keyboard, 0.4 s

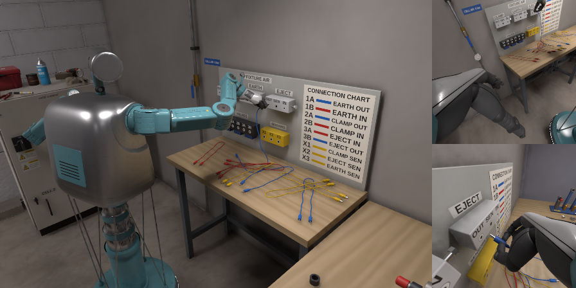R 206 472 1466, 45 77 46, 64 7 -76, 1, tips 19 34 106, 19 56 108, 6 45 63. L -664 560 1592, 24 91 -35, -83 0 -56, 96, tips 15 12 123, 21 -106 124, 4 -106 125. Base. Camera 790, -2 41 91, 100 6 0

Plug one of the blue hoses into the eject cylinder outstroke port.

R> f4 w1 k2 j3 x1 thumb -1 0 1 index -1 1 1
